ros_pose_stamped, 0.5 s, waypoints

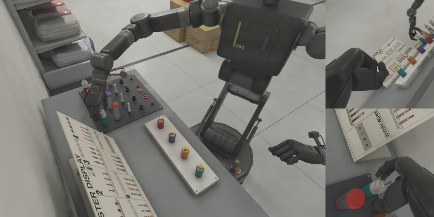R 573 -411 75, 1 0 -100, 94 34 1, 47, tips 15 16 124, 24 78 126, 7 78 125, -10 40 66, -21 39 59. L 387 249 118, 55 -57 -61, -25 59 -77, 0, tips 35 -65 102, 21 -42 64, 6 -40 64, -10 -38 59, -22 -37 55. Base. Camera 916 159 741, -57 -40 -72, -59 80 2
right_pose: {position: {x: 0.5729, y: -0.4106, z: 0.0753}, orientation: {x: 0.573, y: 0.820, z: 0.002, w: 0.002}}
right_gripper: {position: 0.0470}
right_thumb: {thumb_x: 0.0145, thumb_y: 0.0160, thumb_z: 0.1241}
right_index: {index_x: 0.0238, index_y: 0.0778, index_z: 0.1256}
right_middle: {middle_x: 0.0068, middle_y: 0.0781, middle_z: 0.1252}
right_ring: {ring_x: -0.0101, ring_y: 0.0401, ring_z: 0.0660}
right_little: {little_x: -0.0210, little_y: 0.0392, little_z: 0.0593}
left_pose: {position: {x: 0.3875, y: 0.2489, z: 0.1176}, orientation: {x: -0.238, y: 0.865, z: -0.389, w: 0.212}}
left_gripper: {position: 0.0000}
left_thumb: {thumb_x: 0.0348, thumb_y: -0.0651, thumb_z: 0.1022}
left_index: {index_x: 0.0207, index_y: -0.0422, index_z: 0.0637}
left_middle: {middle_x: 0.0058, middle_y: -0.0398, middle_z: 0.0642}
left_ring: {ring_x: -0.0099, ring_y: -0.0377, ring_z: 0.0588}
left_little: {little_x: -0.0221, little_y: -0.0374, little_z: 0.0549}
base: {forward: 0.0000, left: 0.0000, turn_left: 0.000}

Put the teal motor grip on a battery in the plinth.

right_gripper: {position: 0.0287}
right_thumb: {thumb_x: 0.0146, thumb_y: 0.0245, thumb_z: 0.1242}
right_index: {index_x: 0.0238, index_y: 0.0666, index_z: 0.1256}
right_middle: {middle_x: 0.0068, middle_y: 0.0681, middle_z: 0.1252}
right_ring: {ring_x: -0.0102, ring_y: 0.0402, ring_z: 0.0655}
right_little: {little_x: -0.0215, little_y: 0.0391, little_z: 0.0587}
left_pose: {position: {x: 0.3874, y: 0.2488, z: 0.1176}, orientation: {x: -0.238, y: 0.865, z: -0.388, w: 0.212}}
left_thumb: {thumb_x: 0.0347, thumb_y: -0.0649, thumb_z: 0.1014}
left_index: {index_x: 0.0208, index_y: -0.0421, index_z: 0.0637}
left_middle: {middle_x: 0.0058, middle_y: -0.0398, middle_z: 0.0641}
left_ring: {ring_x: -0.0100, ring_y: -0.0377, ring_z: 0.0587}
left_little: {little_x: -0.0217, little_y: -0.0371, little_z: 0.0549}
base: {forward: -0.0001, left: -0.0001, turn_left: 0.000}
